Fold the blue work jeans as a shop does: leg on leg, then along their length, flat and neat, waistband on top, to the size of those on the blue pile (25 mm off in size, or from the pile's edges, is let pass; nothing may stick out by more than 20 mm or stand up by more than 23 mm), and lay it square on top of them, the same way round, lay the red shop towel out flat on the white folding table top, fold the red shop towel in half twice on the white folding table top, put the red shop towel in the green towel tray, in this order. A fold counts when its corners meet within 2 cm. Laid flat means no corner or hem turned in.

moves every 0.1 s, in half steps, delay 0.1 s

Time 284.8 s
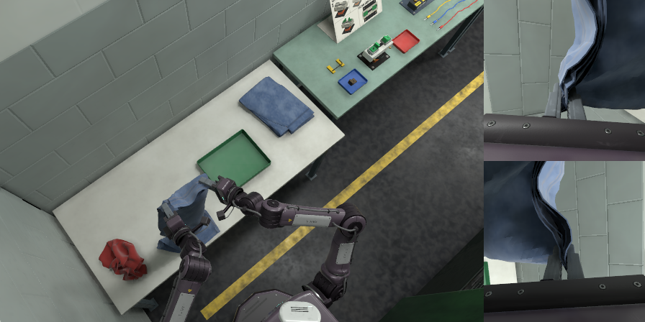C568 R465838368420535549476407528006e593834331 L435839346448538577523593470008e442848235

hold
hold
hold
hold
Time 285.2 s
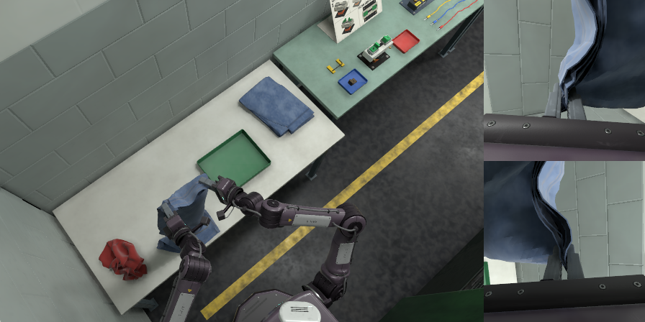C568 R465838369420535549476407528006e593834331 L434839346448538577523593470008e442848235

hold
hold
hold
hold
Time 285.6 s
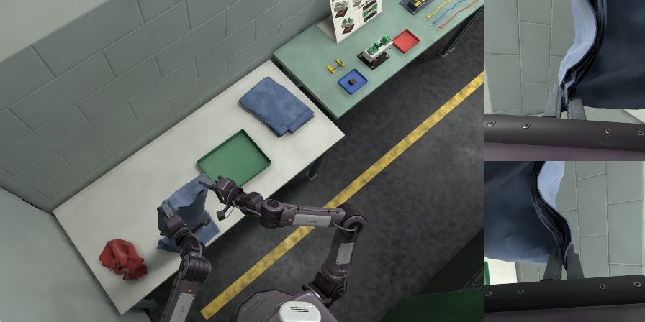C568 R465838368420535549476407528006e593834331 L434839346448538577523593470008e442848235

hold
hold
hold
hold
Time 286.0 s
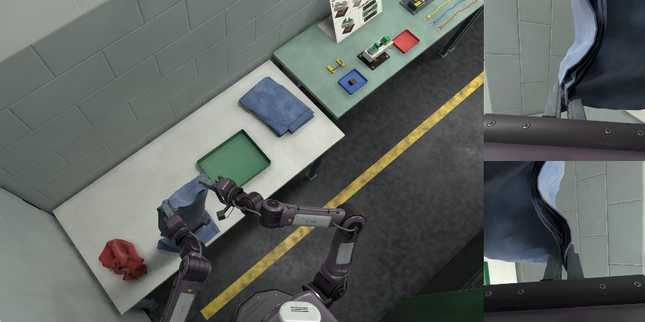C568 R465838369420535549476407528006e593834331 L434839346448538577523593470008e442848235

hold
hold
hold
hold
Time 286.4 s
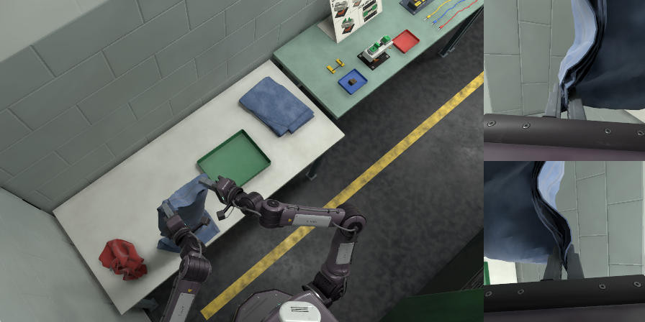C568 R465838369420535549476407528006e593834331 L434839346448538577523593470008e442848235

hold
hold
hold
hold
hold
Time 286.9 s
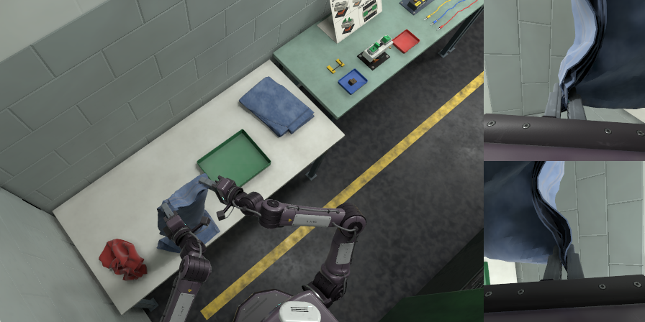C568 R465838369420535549476407528006e593834331 L434839346448538577523593470008e442848235

hold
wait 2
R502468497 L503466495502500501500e518476495
R503438495502500501500 L504434493e537452489
R507424490503500502500 L508420488503500502500e542446488
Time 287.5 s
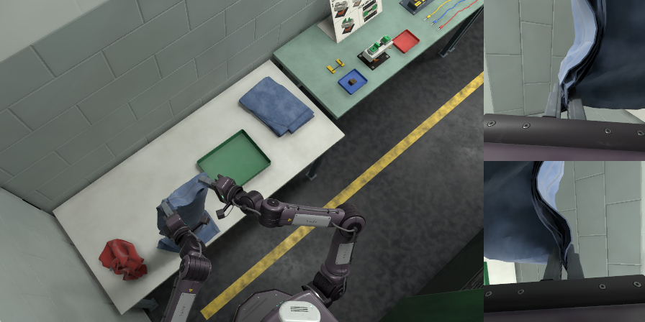C568 R465834369420535549476407528006e593834330 L434835346448537577523593471008e444846234

R510426490 L509424487503500502500e543454490
R507426490503500502500 L506424487503500502500
R503428492 L504426491
R500430493503502502500 L503426492503500502500
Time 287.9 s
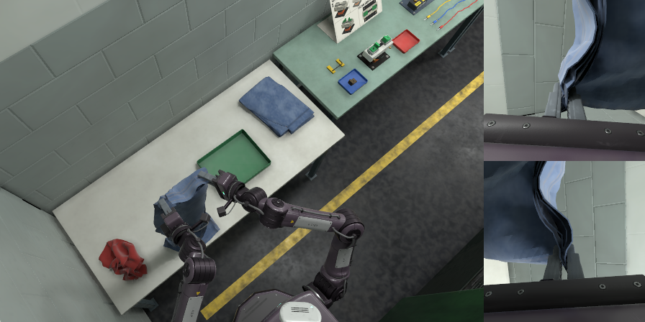C568 R466818367419533549477406526006e590829325 L436818344448535578522594472008e453835232

R501428491 L502428494
R507426490503500502500 L504428491503500502500
R511424488 L507426490
R511428488 L507426490503500502500
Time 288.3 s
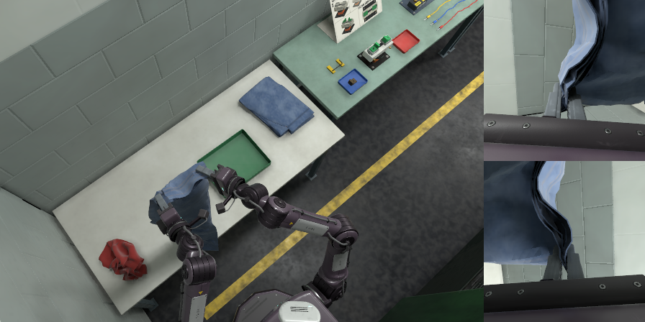C568 R466802367419532550478406524006e583825319 L435803343448534578521594473008e463830235

R510432490503500502500 L505432489
R507450493 L501452491e585492546
R503468495 L502466494503498502500
R503476499501502503500 L508460496508500506500e546502524
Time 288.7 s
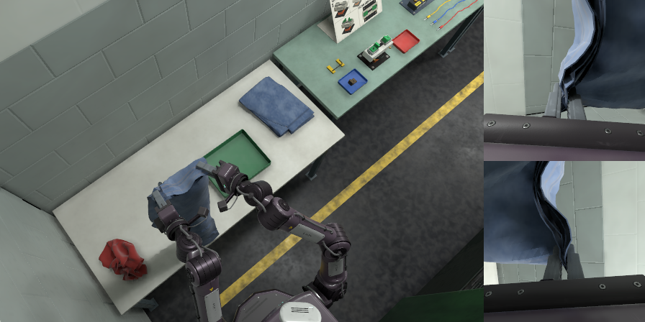C568 R468789365419531550479405523006e574822310 L436790342447533579520595474008e485826246

R504478498 L508466496505500503500e518494495
R503478495502500501500 L500482490500498500500e509494494
R502476489 L496486485
R502480489 L499484487
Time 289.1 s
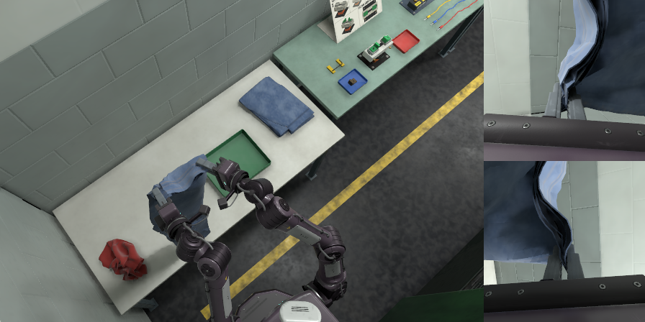C568 R468785366419530550479405523006e571822308 L437785342447531579519595475008e489825245

L503490492
R504496498
hold
hold
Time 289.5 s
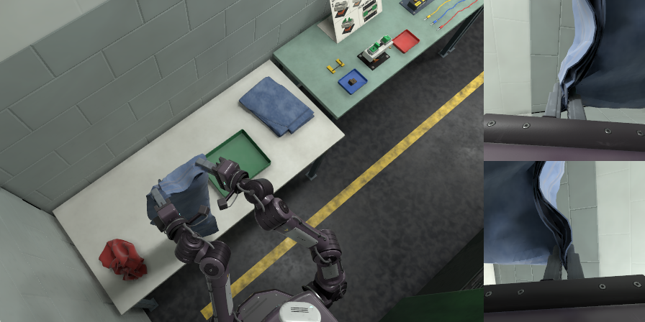C568 R468783365419530550480405523006e568822306 L437784342447531579519595475008e491826247

hold
hold
R502498489
R503498488
